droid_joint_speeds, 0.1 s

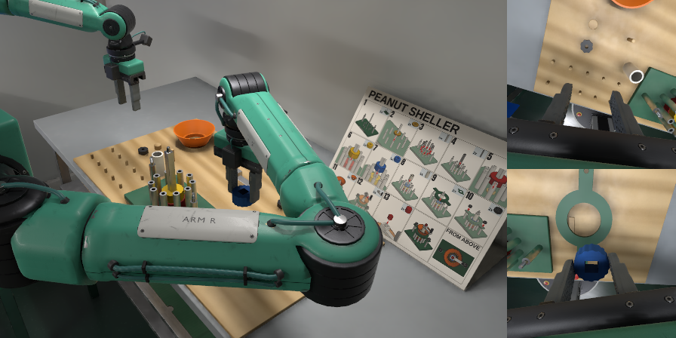R joints 90 57 -81 119 -86 98 -121, 494 -256 174, 0 0 -100, 7 -100 0, 45. L joints 117 44 -116 105 108 -79 56, 569 222 190, 0 -1 -100, 1 -100 1, 51. Torso joints 622. Camera -71 -777 723, 63 55 -54, 66 -75 1

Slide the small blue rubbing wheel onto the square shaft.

[0.20, -0.42, -0.04, -0.11, 0.15, 0.06, 0.38, 0.65, -0.01, 0.00, -0.01, 0.00, -0.01, 0.01, 0.00, 0.54, 0.006]
